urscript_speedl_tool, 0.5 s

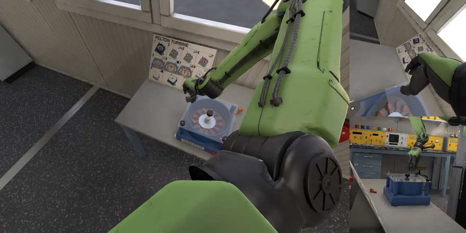R 72 557 476, 0 99 12, -37 -11 92, 44, tips 15 17 124, 24 76 125, 6 77 125, -10 40 66. Base. Head -37 57. Camera 794, 0 84 54, 100 0 0

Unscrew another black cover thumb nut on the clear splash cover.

speedl(in_tool([0.113, -0.133, -0.004, 0.19, 0.05, -0.08]), a=5)
rq_move(137)
set_thumb([0.000, 0.000, 0.000])
set_index([0.000, 0.000, 0.000])
set_middle([0.000, 0.000, 0.000])
set_ring([0.000, 0.000, 0.000])
set_base([0.000, 0.000, 0.000])
set_head([0.00, 0.00])
